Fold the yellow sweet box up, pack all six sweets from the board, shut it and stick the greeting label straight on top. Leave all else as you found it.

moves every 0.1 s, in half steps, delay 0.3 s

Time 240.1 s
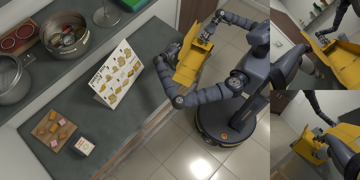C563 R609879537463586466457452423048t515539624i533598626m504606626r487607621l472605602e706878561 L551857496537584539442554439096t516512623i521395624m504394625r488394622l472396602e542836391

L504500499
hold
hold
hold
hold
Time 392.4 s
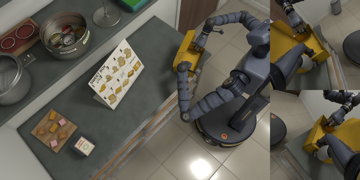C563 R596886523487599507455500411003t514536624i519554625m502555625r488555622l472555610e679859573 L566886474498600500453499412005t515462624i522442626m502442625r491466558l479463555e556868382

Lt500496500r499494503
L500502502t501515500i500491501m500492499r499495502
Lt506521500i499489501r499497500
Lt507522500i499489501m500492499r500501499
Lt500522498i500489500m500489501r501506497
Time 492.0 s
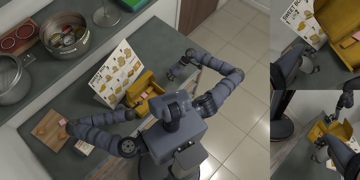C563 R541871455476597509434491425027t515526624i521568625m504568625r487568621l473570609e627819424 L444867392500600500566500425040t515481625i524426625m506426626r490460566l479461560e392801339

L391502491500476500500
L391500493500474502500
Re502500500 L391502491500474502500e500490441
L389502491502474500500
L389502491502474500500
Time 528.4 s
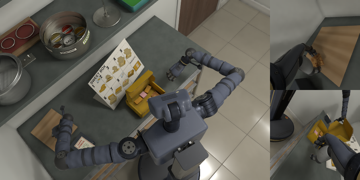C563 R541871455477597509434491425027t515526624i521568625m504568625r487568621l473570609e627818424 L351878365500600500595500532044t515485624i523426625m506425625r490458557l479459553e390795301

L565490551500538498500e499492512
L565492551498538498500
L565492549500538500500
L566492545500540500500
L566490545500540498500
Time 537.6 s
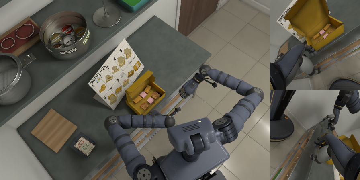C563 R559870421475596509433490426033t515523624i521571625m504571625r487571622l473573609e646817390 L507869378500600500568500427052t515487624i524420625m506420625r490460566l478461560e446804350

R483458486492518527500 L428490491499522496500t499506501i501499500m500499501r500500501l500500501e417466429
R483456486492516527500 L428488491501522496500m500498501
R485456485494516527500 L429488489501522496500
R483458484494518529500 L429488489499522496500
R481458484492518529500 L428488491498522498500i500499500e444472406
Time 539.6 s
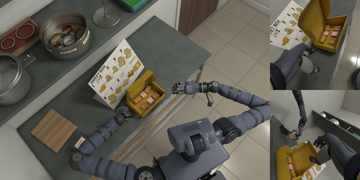C563 R538832408418552523443423471043t515518624i521576625m504576625r487577621l473579609e659824367 L457863384510599494503494400045t515483625i524423625m506423625r490460566l479461560e410787299

R469462481492518527500 L465498531501526496500
R468462479492518527500 L465500531499526496500
R467462481494516527500 L466500534499528496500e505518524
R457470491495516525500 L475504540501528496500
R440480504495514523500 L488508548501526496500
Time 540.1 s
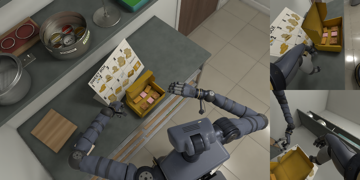C563 R529821403412532535461409485043t515518624i521576625m504576625r487577621l473579609e650845358 L448863392513599491479494402045t515483625i524423625m506423625r490460566l479461560e410788302

R426488513495512522500 L493512552499526496500
R418494521494512519500 L493512554501528496500
R415496523494512517500 L493510554501528496500
R413496522496510518500 L493510552501526496500
R415496523496510518500 L504516548500520498500
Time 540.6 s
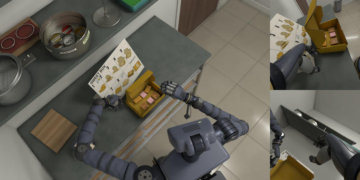C563 R510815406412514546481402495043t515518624i521576625m504576625r487577621l473579609e626865358 L443865407514598487453495412045t515483625i524423625m507423625r490460566l479461560e414797315

R415496523496512518500 L515526544500514498500e540522560
R417496523497512516500 L526536542500508500500
R422498522495510513500e370508450 L531544537
R440506524496506509500e409502476 L529544527
R461510529 L521536517
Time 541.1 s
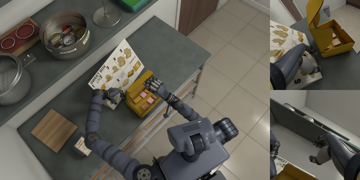C563 R487813413416502555497400499043t515518624i521576625m504576625r487577621l473579609e588875349 L447872419514598485441496420045t515483625i524423625m507423625r490460566l479461560e425804331

R478512526 L515528507
R486508519 L510518502
R492506510e494496509 L504510499
hold
L500500500
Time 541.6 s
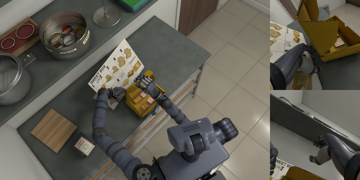C563 R479815419417500556500400500043t515518624i521576625m504576625r487577621l473579609e573875348 L451880422514598485441496419045t515483625i524423625m506423625r490460566l479461560e430810336

hold
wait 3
R500498498 L500498498
hold
hold
L500500500
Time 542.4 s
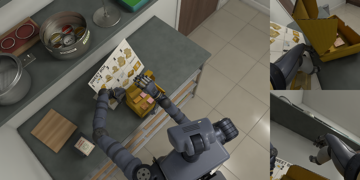C563 R478815419417500556500400500043t515518624i521576625m504576625r487577621l473579609e573875348 L451880422514598485441496419045t515483625i524423625m507423625r490460566l479461560e430810336

hold
R500506500
R500520498e503502488 L502500498
R502530498 L505500495
R502532500e505504487 L505500495
R500530498 L503500495
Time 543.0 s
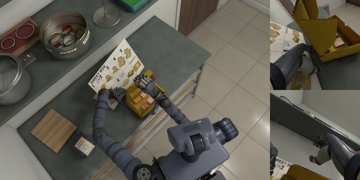C563 R478817419417500556500400500043t515518624i521576625m504576625r487577621l473579609e573875347 L452880422514598485441496419045t515483625i524423625m506423625r490460566l479461560e430810336

R503524495e508504490
R506522493
R508524493t500498500e512502490
R505524495
R503524497e510502492
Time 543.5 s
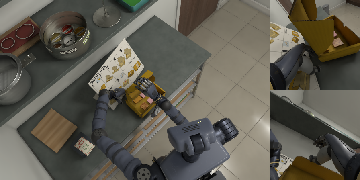C563 R479824418417500556500400500042t515519624i521576625m504576625r487577621l473579609e575876343 L452880421514598485441496419045t515483625i524423625m507423625r490460566l479461560e429810335

R503526497
R502526498t500497500e509502496
R500524500t500496501
R500524502e506500501
R500522500t499496501
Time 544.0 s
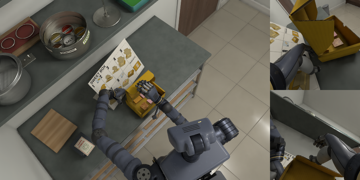C563 R481831417417500556500400500042t515519624i521576625m504576625r487577621l473579609e578876341 L452880421514598485441496419045t515483625i524423625m507423625r490460566l479461560e429810335

R500520498498500498500t499496500e510502500
R503516497497500497500
R505514497497500497500
R507514495497500497500t500495500
R510516490497500495500
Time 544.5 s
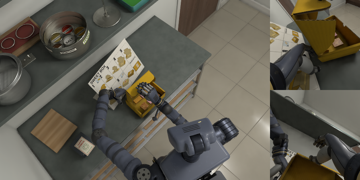C563 R481836416417502556499400501042t515519624i521576625m504576625r487577621l473579609e580877340 L452880421514598485441496419045t515483625i524423625m507423625r490460566l479461560e429810335

R513520486495500495500t500494500
R515520487495500495500
R513516488495500495500t500493501
Rt499493501
Rt499493501
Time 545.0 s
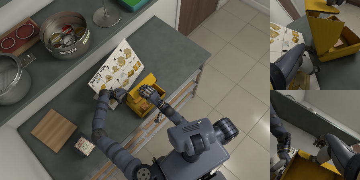C563 R484840413417507556495400505042t515519624i521576625m504576625r487577621l473579609e584877337 L452880421514598485441496419045t515483625i524423625m507423625r490460566l479461560e429810335

L500500502
hold
hold
R505510495498500498500e501500486
R510518490497500497500t499494500
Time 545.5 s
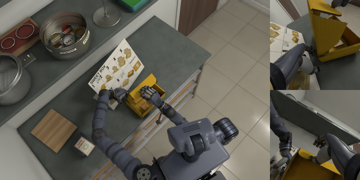C563 R485841412417509556494400506043t515518625i521576625m504576625r487577621l473579609e586877336 L452880421514598485441496419045t515483625i524423625m507423625r490460566l479461560e429810335

R513522488495500497500
R513520488495500495500t500496500
R513520488495500495500t500503499e513498478
R513520488495500495500t501505499
R510520490495500495500t500504500
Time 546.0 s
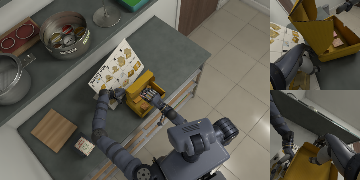C563 R487846410418513555491401509049t514512625i521576625m504576625r487577621l473579609e588877332 L452880421514598485441496419045t515483625i524423625m507423625r490460566l479461560e429810335

R508520490495500495500e508498481
R508522490495500495500
R508520491495500497500
R508522491495500495500
R508520493495500495500e503498484
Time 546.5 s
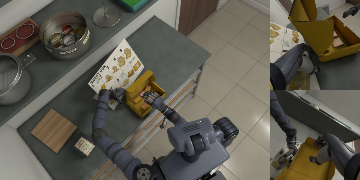C563 R490852407419520555485402515044t515517624i521576625m504576625r487577621l473579609e591877326 L452880421514598485441496419045t515483625i524423625m506423625r490460566l479461560e429810335

R505512495
R500504498
hold
hold
hold
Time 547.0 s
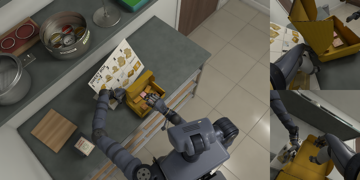C563 R491856405419524554483403517044t515517624i521576625m504576625r487577621l473579609e592876323 L452880421514598485441496419045t515483625i524423625m506423625r490460566l479461560e429810335

hold
R498496498500498500500
R497494495502496500500
R496492491502496500500e498500500
R494490489502494498500e497500497
R491486486504492499500e498500500
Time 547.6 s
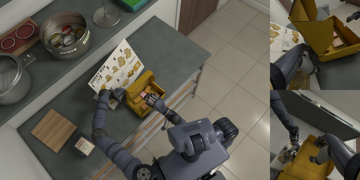C563 R491855405418523553483403516044t515517624i521576625m504576625r487577621l473579609e592877324 L452880421514598485441496419045t515483625i524423625m507423625r490460566l479461560e429810335

R489484483504490499500e499502504
R490484481503490497500e499502504
R490484479503490497500e499500504
R489484477503488497500e499500504
R487484477503488495500e497500505
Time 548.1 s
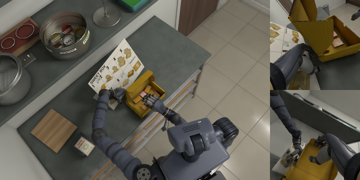C563 R488852401415523547480403512044t515517624i521576625m504576625r487577621l473579609e592877324 L452880421514598485441496419045t515483625i524423625m506423625r490460566l479461560e429810335

R488486479504488493500e497500505
R490488479502488490500e497500505
R490492481500490490500e497502505
R491492484499492487500e499502506
R492494488497494487500
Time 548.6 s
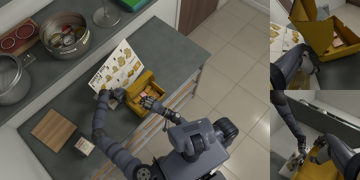C563 R485848395412528539473404507044t515517624i521576625m504576625r487577621l473579609e591877325 L452880421514598485441496419045t515483625i524423625m507423625r490460566l479461560e429810335

R495496493497498487500
R499498496495500487500e495500503
R500496500495504487500e497500503
R503496505495506487500e499500506
R506494511494508489500e499500506
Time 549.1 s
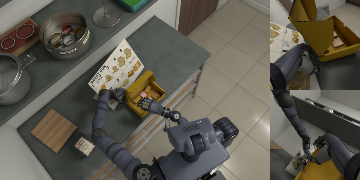C563 R483847392415539535462408509044t515517624i521576625m504576625r487577621l473579609e590877327 L452880421514598485441496419045t515483625i524423625m507423625r490460566l479461560e429810335

R509492514494512491500e499500506
R511490517493514492500e497502505
R514488519493516494500e497502503
R516486522493518496500e497500503
R516484522494518499500e497500503
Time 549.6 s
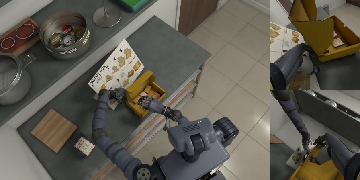C563 R485846395422549539454413518044t515517624i521576625m504576625r487577621l473579609e590877328 L452880421514598485441496419045t515483625i524423625m507423625r490460566l479461560e429810335

R516484520496516501500e497500503
R518482520495516503500e500500502
R519482518497516503500e498500502
R517482516497516503500e498500502
R515484515499514504500e498500502
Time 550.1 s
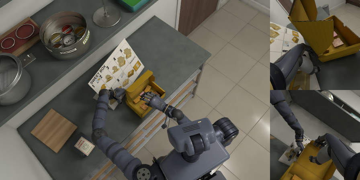C563 R490842401429552548457415530044t515517624i521576625m504576625r487577621l473579609e589877330 L452880421514598485441496419045t515483625i524423625m507423625r490460566l479461560e429810335

R514484513499510504500e498500502
R510488508499508504500e498500502
R507490506500506502500
R505494503500504502500
hold
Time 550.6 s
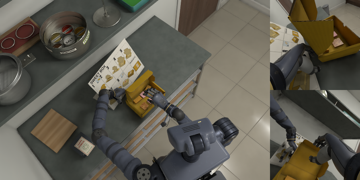C563 R494838405433550555464414535044t515517624i521576625m504576625r487577621l473579609e589877330 L452880421514598485441496419045t515483625i524423625m507423625r490460566l479461560e429810335

Re503500503
hold
hold
R495492505495500495500
R490484508490500488500e477500542
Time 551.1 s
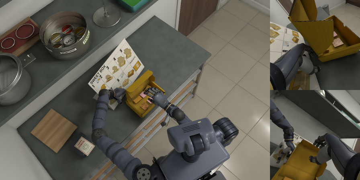C563 R495837405434550556465413536044t515517624i521576625m504576625r487577621l473579609e589877330 L452880421514598485441496419045t515483625i524423625m506423625r490460566l479461560e429810335

R483474511483500482500e464496572
R480470516478500479500e449490593
R480466518476500477500e439480606
R478466516476500477500e436470609
R479466514476500477500e436458609
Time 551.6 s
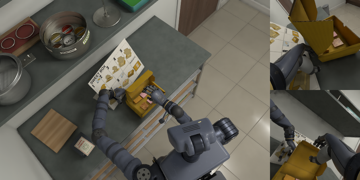C563 R492833408440563549456423546044t515517624i521576625m504576625r487577621l473579609e581876344 L452880421514598485441496419045t515483625i524423625m506423625r490460566l479461560e429810335

R478468516475500474500e437446605
R477472522475500474500e442438598
R474480525477500475500e450432590
R471486529477500475500e458432581
R469490532477500475500e462428572
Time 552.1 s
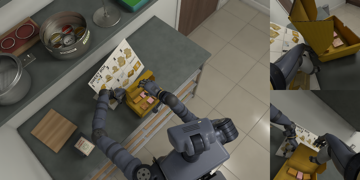C563 R486825412457584532441446561044t515517624i521576625m504576625r487577621l473579609e565864372 L452880421514598485441496419045t515483625i524423625m507423625r490460566l479461560e429810335

R468492534477500475500e466428562
R466494534478500477500e472426555
R461504537478502477500e480428553
R458518542480502479500e488430548
R463524541483500484500e494442536
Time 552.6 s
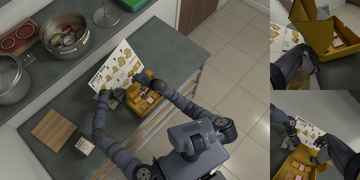C563 R479823420478597513432476569044t515517624i521576625m504576625r487577621l473579609e555845391 L452880421514598485441496419045t515483625i524423625m506423625r490460566l479461560e429810335

R470520535488500489500e497456524
R484512519495500495500
hold
hold
hold
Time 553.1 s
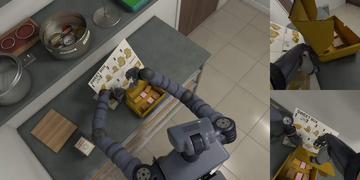C563 R471828429492600499431495572044t515517624i521576625m504576625r487577621l473579609e553831399 L452880421514598485441496419045t515483625i524423625m506423625r490460566l479461560e429810335

R500510498498500500500e505500505
R503518497495500497500
R505520497495500495500e510496508
R505520495495500495500
R510516492e517498508
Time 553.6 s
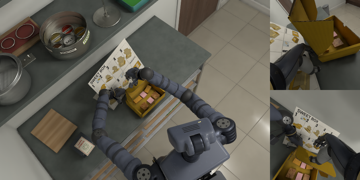C563 R471830428493600498430497572044t515517624i521576625m504576625r487577621l473579609e554832400 L452880421514598485441496419045t515483625i524423625m506423625r490460566l479461560e429810335

R513514486
R515510487e525504509
R515512485
R515512487t501500500e523502509
R513514486e525500509
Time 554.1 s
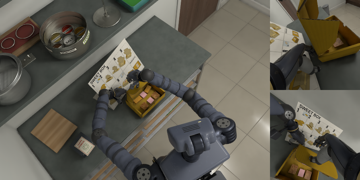C563 R474834425495600495430500572044t515517624i521576625m504576625r487577621l473579609e558832402 L452880421514598485441496419045t515483625i524423625m506423625r490460566l479461560e429810335

R513512486
R514514484e519504506
R514516484t500499500
R513516486
R513516486
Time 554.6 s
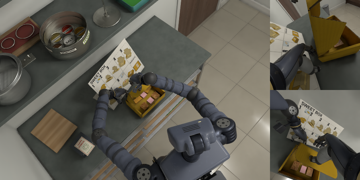C563 R477837422495600495430500572043t515518624i521576625m504576625r487577621l473579609e564833404 L452880421514598485441496419045t515483625i524423625m506423625r490460566l479461560e429810335

R513516486t500498500
R515518487505500503500
R515520485509500508500
R515518485510500510500t499498500
R515518485510500510500
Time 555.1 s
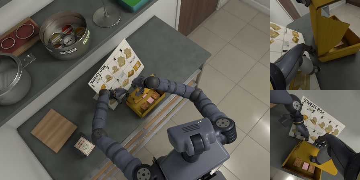C563 R481841418494600497430498572043t515518624i521576625m504576625r487577621l473579609e569837403 L452880421514598485441496419045t515483625i524423625m506423625r490460566l479461560e429810335

R515520485514500513500
R515520485515500515500
R513520486515500515500
R513520488515500515500
R508514491510500510500
